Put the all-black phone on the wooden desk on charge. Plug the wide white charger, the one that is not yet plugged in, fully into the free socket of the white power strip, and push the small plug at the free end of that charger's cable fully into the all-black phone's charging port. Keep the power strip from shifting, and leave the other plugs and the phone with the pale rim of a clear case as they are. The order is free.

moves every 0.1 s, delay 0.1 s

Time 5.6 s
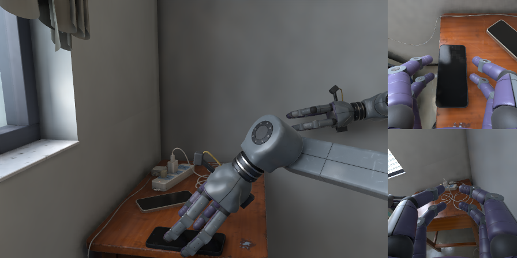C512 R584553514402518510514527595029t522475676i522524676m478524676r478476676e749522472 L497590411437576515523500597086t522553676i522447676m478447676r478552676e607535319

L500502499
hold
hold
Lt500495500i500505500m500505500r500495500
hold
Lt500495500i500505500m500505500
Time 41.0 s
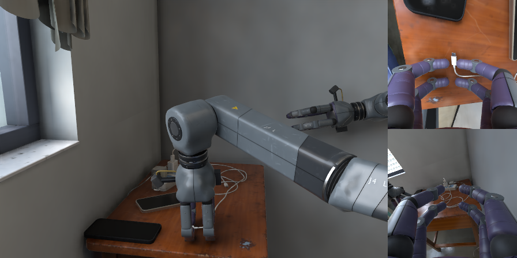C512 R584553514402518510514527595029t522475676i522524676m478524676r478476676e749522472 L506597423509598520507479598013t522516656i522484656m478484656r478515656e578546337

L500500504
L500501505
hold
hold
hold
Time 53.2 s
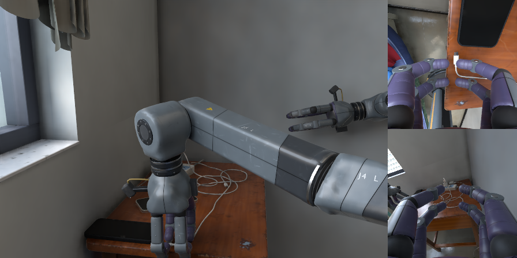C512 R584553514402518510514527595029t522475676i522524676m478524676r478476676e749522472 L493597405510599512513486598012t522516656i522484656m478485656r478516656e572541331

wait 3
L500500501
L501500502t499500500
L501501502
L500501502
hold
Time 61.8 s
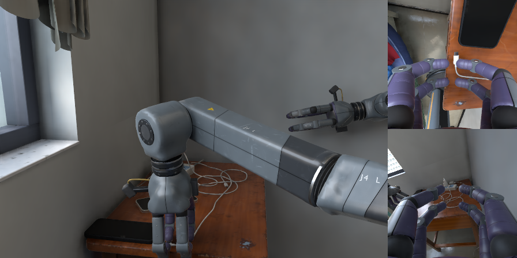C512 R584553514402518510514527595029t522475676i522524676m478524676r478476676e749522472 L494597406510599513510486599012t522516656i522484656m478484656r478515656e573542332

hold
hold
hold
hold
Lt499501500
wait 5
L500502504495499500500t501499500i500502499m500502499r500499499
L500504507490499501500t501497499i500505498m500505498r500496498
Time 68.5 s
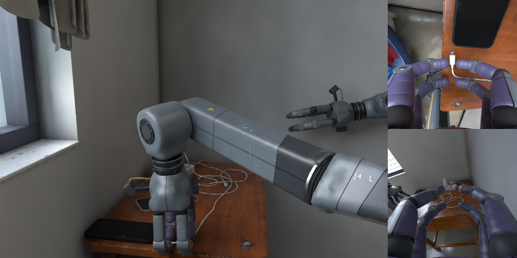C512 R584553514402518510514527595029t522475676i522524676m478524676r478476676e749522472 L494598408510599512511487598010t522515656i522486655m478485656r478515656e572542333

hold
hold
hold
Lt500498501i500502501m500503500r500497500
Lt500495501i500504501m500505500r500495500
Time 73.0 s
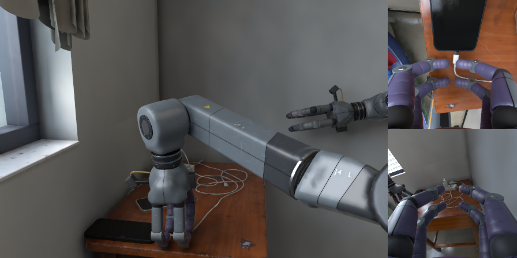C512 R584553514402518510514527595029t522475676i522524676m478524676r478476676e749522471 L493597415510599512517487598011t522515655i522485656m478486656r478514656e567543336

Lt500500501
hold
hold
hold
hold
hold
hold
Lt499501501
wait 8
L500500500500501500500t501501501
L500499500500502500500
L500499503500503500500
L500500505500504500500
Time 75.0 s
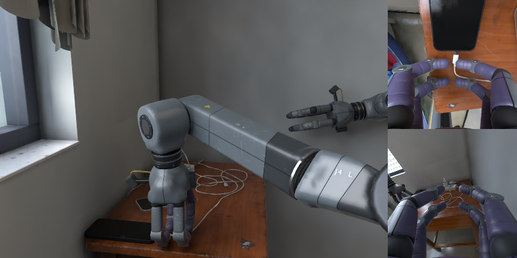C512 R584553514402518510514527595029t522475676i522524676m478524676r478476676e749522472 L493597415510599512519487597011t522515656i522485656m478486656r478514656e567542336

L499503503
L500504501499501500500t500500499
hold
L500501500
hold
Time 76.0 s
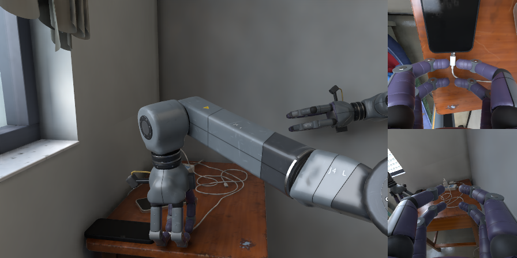C512 R584553514402518510514527595029t522475676i522524676m478524676r478476676e749522472 L493598416510599510522488597010t522515656i522486656m478486656r478514656e565542337

Lt500495500i500505500m500505500
Lt500502500i500499500m500505500r500495500
Lt500500499i500501499m500501499r500499499
Lt500498498i500504498m500503498r500497498
Lt500496498i500505498m500503497
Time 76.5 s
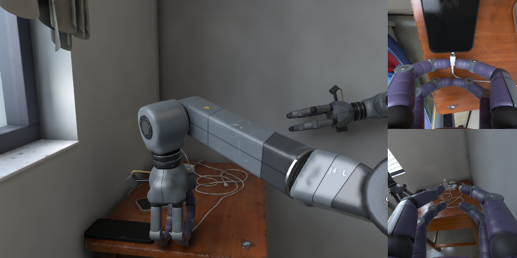C512 R584553514402518510514527595029t522475676i522524676m478524676r478476676e749522472 L493598416510599510522488597007t522513656i522487655m478491656r478509656e565542337

Lr500497498
hold
hold
L500500500493499501500
L500499500486498503500
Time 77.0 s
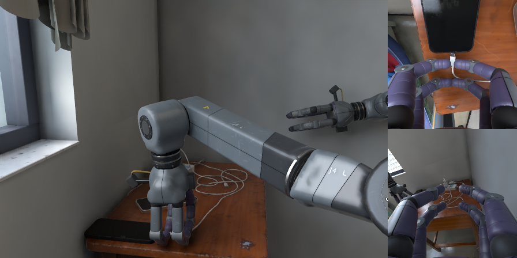C512 R584553513402518510514527595029t522475676i522524676m478524676r478476676e749522471 L493598416509599506521492597004t522511655i522488655m478492655r478508654e564542337

L500499500485498503500i500505498m500503499r500497499
L499499500487499503500e482495508
L499499500492500502500
Lt500498500
hold
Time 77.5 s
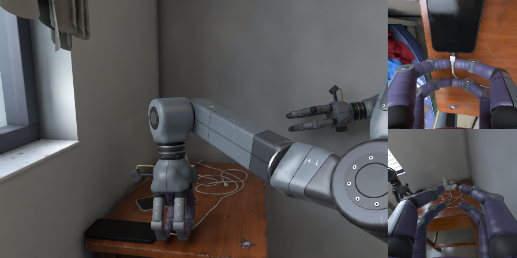C512 R584553514402518510514527595029t522475676i522524676m478524676r478476676e749522472 L492598416505599488520511597004t522511655i522488656m478492655r478508655e558540340

hold
L500499501
L500498501
L499498501
L498499501
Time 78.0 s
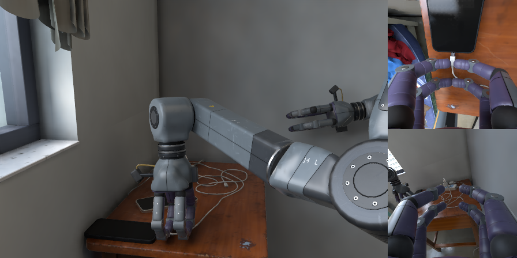C512 R584553514402518510514527595029t522475676i522524676m478524676r478476676e749522472 L492597416505599488520511597004t522511655i522488656m478492655r478508655e557541341

L498500500
L498500500
hold
hold
L500499500499500500500
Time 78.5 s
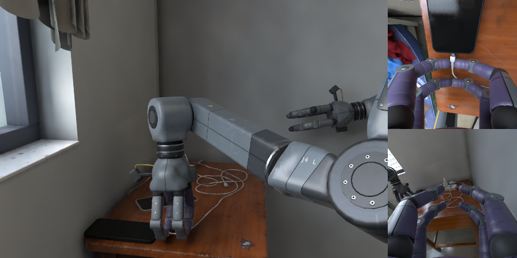C512 R584553514402518510514527595029t522475676i522524676m478524676r478476676e749522472 L492597416505599488520511597004t522511656i522488656m478492655r478508655e557540341

L501500499
L502501499499500500500
hold
L501501500
L501503500501500500500
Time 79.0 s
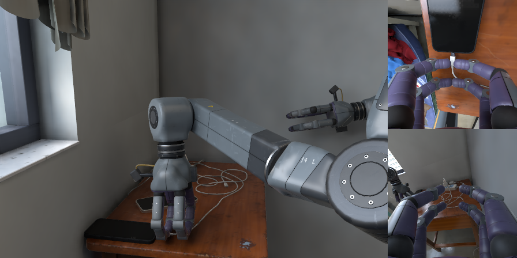C512 R584553514402518510514527595029t522475676i522524676m478524676r478476676e749522472 L492597416505599487520512597004t522511656i522488656m478492655r478508655e557540341

hold
L500502500
L500503500
hold
hold
L500500500498500500500t500497499i500506497m500504498r500496498
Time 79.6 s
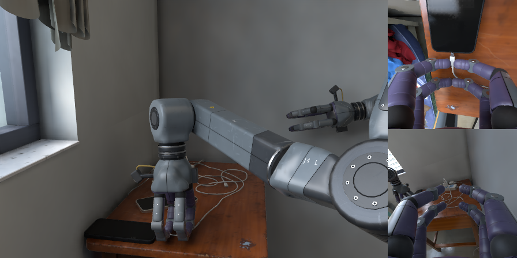C512 R584553514402518510514527595029t522475676i522524676m478524676r478476676e749522472 L492598416505599487520511597004t522511655i522488656m478492655r478508655e558541341

L500498500495500500500
L500498501491500501500i500507497
L500498501489500502500i500507496
L500498501493500501500
hold
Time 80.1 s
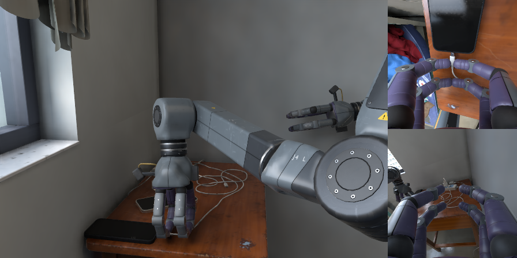C512 R584553514402518510514527595029t522475676i522524676m478524676r478476676e749522471 L492597416503597475519524595003t522510655i522488657m478492655r478508655e553540345

L500500499499500500500
hold
hold
hold
L499500501
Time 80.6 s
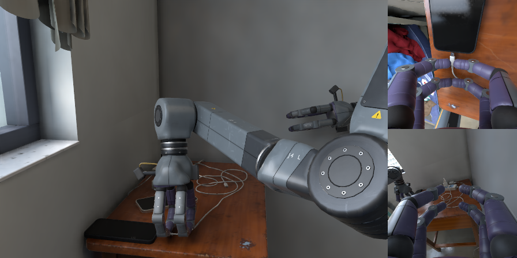C512 R584553514402518510514527595029t522475676i522524676m478524676r478476676e749522472 L492597416503596473519526595003t522510655i522488657m478492655r478508655e553540345

L498500501
L498500501
hold
L498500500
L497500500
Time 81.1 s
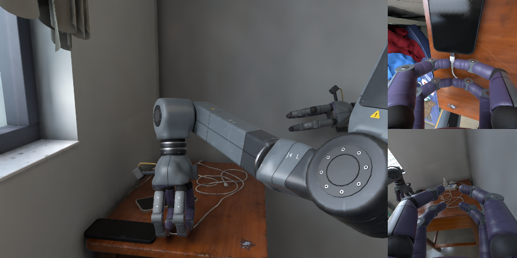C512 R584553514402518510514527595029t522475676i522524676m478524676r478476676e749522472 L492597416503596473519526595003t522510655i522488657m478492655r478508655e553540346

hold
hold
L497500500
hold
L497500501
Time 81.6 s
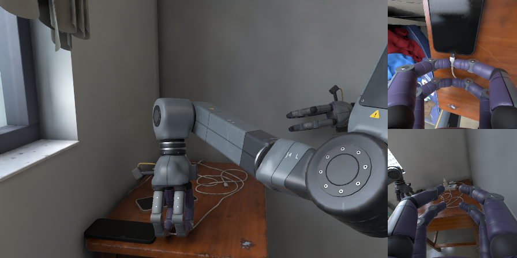C512 R584553514402518510514527595029t522475676i522524676m478524676r478476676e749522472 L491597416503596473519526595004t522511655i522488657m478492655r478508655e552540346

hold
L498500500
hold
hold
L500500499503500500500
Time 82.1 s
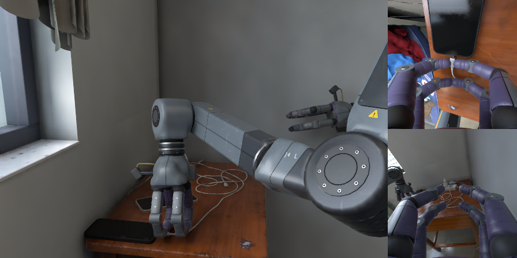C512 R584553514402518510514527595029t522475676i522524676m478524676r478476676e749522472 L491597416503596474519525595004t522511655i522488657m478492655r478508655e552540346

L501500499506500499500
L501499498509500498500
L501500497512500498500
L501500497513500498500e514500484
L500500497512500497500
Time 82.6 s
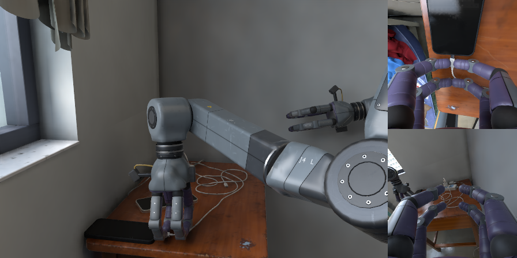C512 R584553514402518510514527595029t522475676i522524676m478524676r478476676e749522472 L491597416506599491520507598004t522511655i522488657m478492655r478508655e558540340

L500500498507500498500
hold
hold
L500501501501500500500i500505497r500497499
Lt500499500i500502499m500501500r500499500
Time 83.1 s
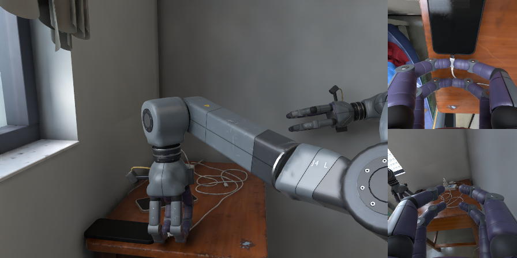C512 R584553514402518510514527595029t522475676i522524676m478524676r478476676e749522472 L491597416507600498520500598004t522510655i522487657m478492655r478508655e560541338

L500500500501500500500t500501500i500499500m500499500r500501500
L501500500502500499500t500503500i500498500m500498500r500502500
L502499499505500499500t500504500i500496500m500497500r500503500
L503496498507500499500i500497500m500496500r500504500
L502495496506500499500i500499499m500496500r500504500
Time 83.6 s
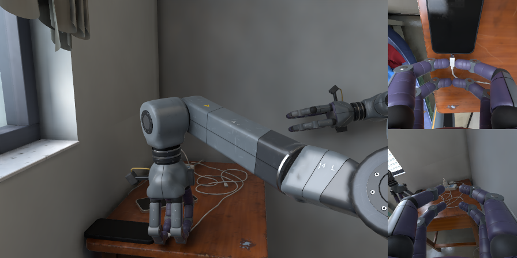C512 R584553514402518510514527595029t522475676i522524676m478524676r478476676e749522472 L492596415509599507520492598011t522514655i522484657m478488655r478512655e564541337

L500495495505500499500m500497500
L499498495503500499500i500501499
L499502496501500499500t500500501m500499501r500501501
L499503498
L500503501
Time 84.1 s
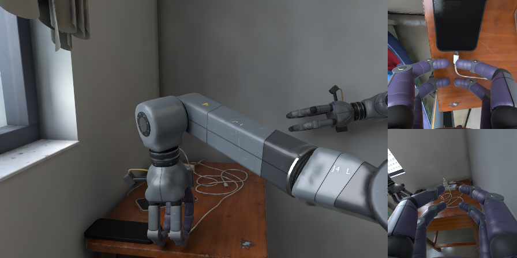C512 R584553514402518510514527595029t522475676i522524676m478524676r478476676e749522472 L492596414510599510520488597011t522514656i522485656m478486656r478514656e566541335

L501502502m500499500
L501502502
L500501502
L500501501
hold
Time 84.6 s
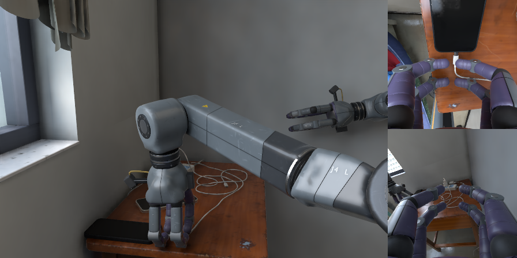C512 R584553514402518510514527595029t522475676i522524676m478524676r478476676e749522472 L492597414510599510520488597010t522514656i522485656m478485656r478514656e566542336

hold
hold
hold
hold
Lt499501500
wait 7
Lt501500501
hold
hold
hold
hold
hold
Lt500501501
hold
hold
hold
hold
hold
L500500501
L500499501
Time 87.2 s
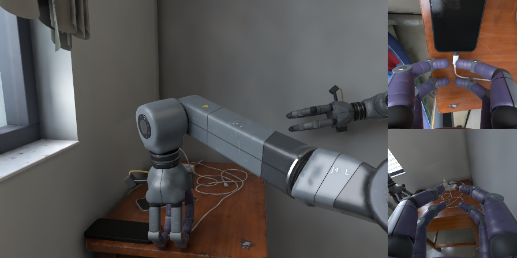C512 R584553514402518510514527595029t522475676i522524676m478524676r478476676e749522472 L492597415510599510520488597011t522515656i522485656m478485656r478514656e566542336

L501499503
L501500506
L501503504498500501500t500500499
L500505501497500501500
hold
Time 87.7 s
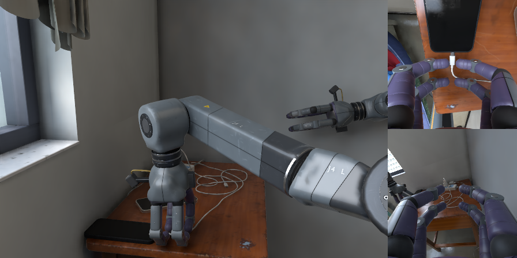C512 R584553514402518510514527595029t522475676i522524676m478524676r478476676e749522472 L492598416509599508520490598011t522515656i522485656m478485656r478514656e565542337

L500501499
hold
hold
hold
hold
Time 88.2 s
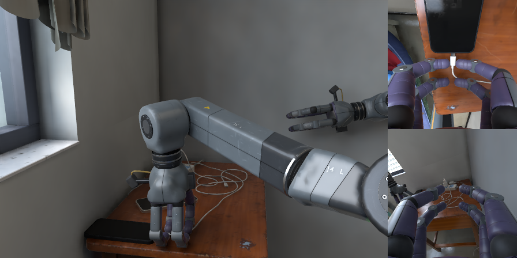C512 R584553514402518510514527595029t522475676i522524676m478524676r478476676e749522472 L492598416509599508520491598010t522515656i522486655m478485656r478514656e565542337

Lt500495500i500504501m500505500r500495500
hold
Lt500499500i500504500m500505500r500495500
Lt500502500i500499500m500505500r500495500
Lt500500499i500502499m500501499r500499499
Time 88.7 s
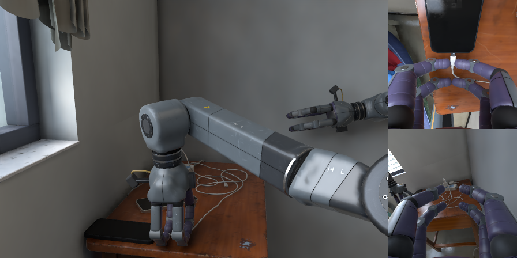C512 R584553514402518510514527595029t522475676i522524676m478524676r478476676e749522472 L492598416509599508520491598007t522514656i522487656m478491656r478509656e565542337

Lt500496498i500504498m500503498r500497498
Lt500495498i500505498m500503497r500497497
hold
Li500505498m500503498r500497498
hold
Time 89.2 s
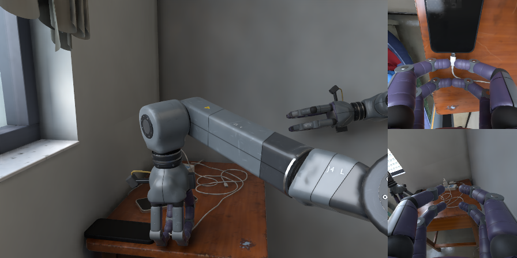C512 R584553514402518510514527595029t522475676i522524676m478524676r478476676e749522472 L492598416509599508520491598005t522512656i522487656m478492655r478508655e565542337

hold
L500498501495500501500
L499496501492500501500
L498498501494500501500i500505498
L497499501t500497498i500507496m500504498r500496498
L497499500m500505498r500495498
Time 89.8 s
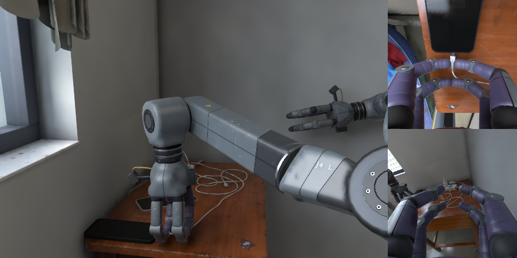C512 R584553514402518510514527595029t522475676i522524676m478524676r478476676e749522472 L492597416508600499520499598004t522511655i522488656m478492655r478507655e561541339

L496500500t500496498i500508495m500506497r500494497
L495500500
L495499500t500495497i500510494m500507496r500493496
L495499500
L495499500t500494497i500511493m500508495r500492495
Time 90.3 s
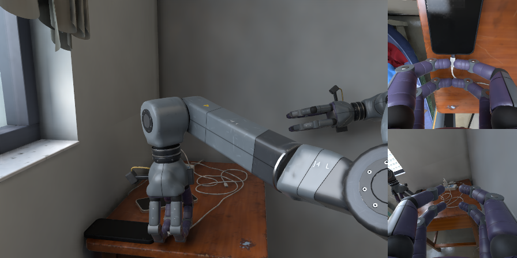C512 R584553514402518510514527595029t522475676i522524676m478524676r478476676e749522472 L491597416508600499520499598004t522511655i522488656m478492655r478507655e561541339

hold
Lt500493496i500513492m500510494r500490494
hold
Lt500492496i500514492m500511494r500489494
Lt500491495i500515491m500512493r500488493
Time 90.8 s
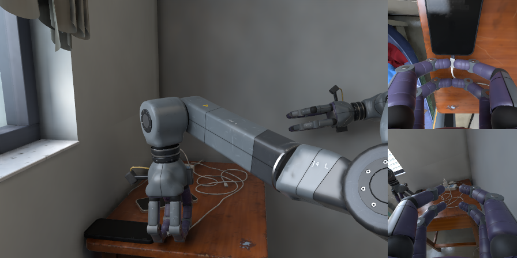C512 R584553514402518510514527595029t522475676i522524676m478524676r478476676e749522472 L491597416508600499520499598004t522511655i522488657m478492654r478507655e561541339

hold
Lt500490495i500517489m500514492r500486492
L499500500
L500500499t500489494i500518488m500515491r500485491
L502500498i500520487m500516490r500484490
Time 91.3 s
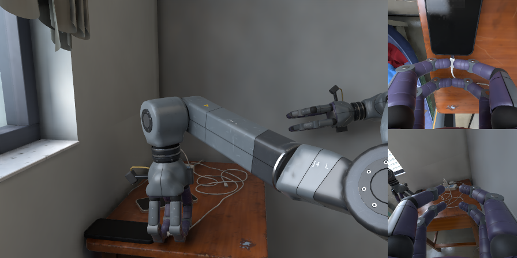C512 R584553514402518510514527595029t522475676i522524676m478524676r478476676e749522472 L491597416507600500520499598003t522510655i522488658m478492655r478507655e561541339

L502501498
Lt500489493i500521485m500518489r500483488
hold
Lt500488492i500523484m500519487r500481487
hold
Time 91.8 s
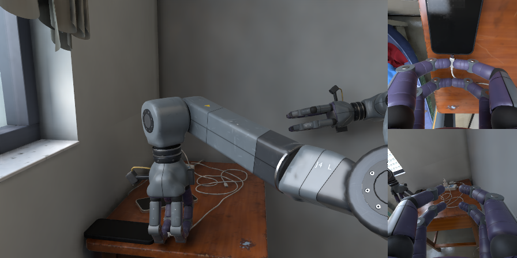C512 R584553514402518510514527595029t522475676i522524676m478524676r478476676e749522472 L491597416507600500520499598003t522509655i522488658m478492655r478507655e561541338

Lt500488493m500518488
Lt500492495i500517488m500512492r500488492
L501501500501500499500t500499499i500507494m500501498r500499498
Lt500504501i500499498m500493501r500507501
Lt500505501i500498498m500493501r500508501
L501500499502500500500t500505502i500497499e501499496
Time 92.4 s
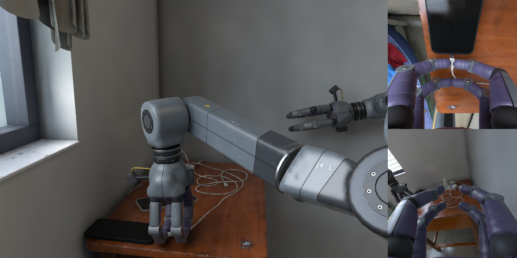C512 R584553514402518510514527595029t522475676i522524676m478524676r478476676e749522472 L492597416508600501520498598005t522512655i522488656m478490655r478509655e562541338

L502498499503500499500m500497501e503499494
L502495499505500499500t500501500i500499500
L501494499506500499500
L500496496505500499500t500499500
L499498494504500499500
